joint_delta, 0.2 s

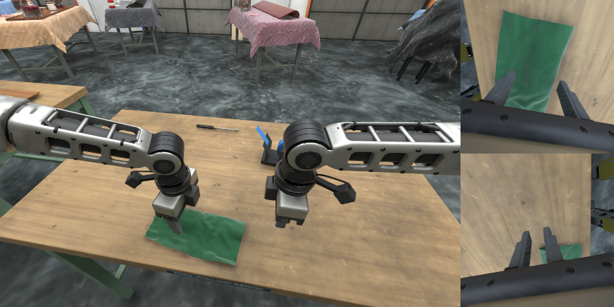R joints 83 36 -95 119 80 -84 1, 351 -98 931, 0 0 -100, -99 13 0, 21. L joints 94 36 -116 115 82 -67 -24, 370 129 887, 0 0 -100, 97 -23 0, 69. Torso joints 449. Base. Camera 123 4 1328, 73 3 -68, 5 -100 0

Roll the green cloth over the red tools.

L500500500501499500501500 B500500500
